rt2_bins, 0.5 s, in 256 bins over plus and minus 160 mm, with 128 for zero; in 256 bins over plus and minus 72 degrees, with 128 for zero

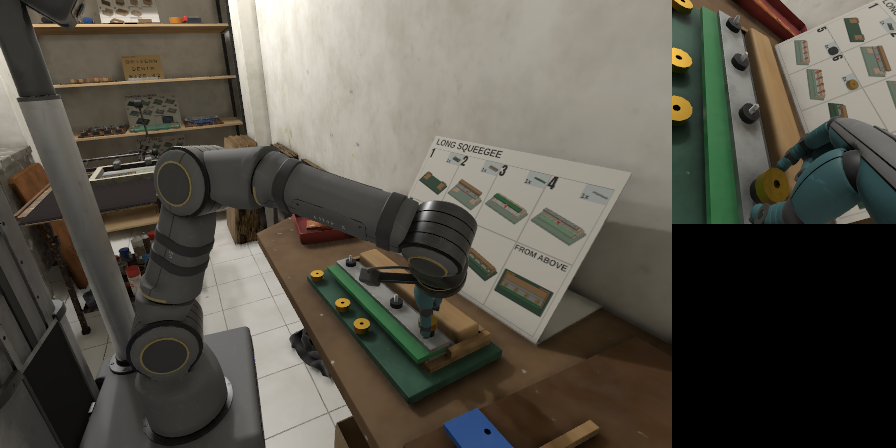R 444 -129 927, 0 -1 -100, 60 80 0, 23, tips 13 14 104, 13 62 105, 5 37 63. Base. Camera 204 -505 1280, 24 88 -40, 96 -29 -5

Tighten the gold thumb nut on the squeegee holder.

0 129 128 127 129 128 184 216 128 133 128 128 122 128 128 128 128 128 128 128
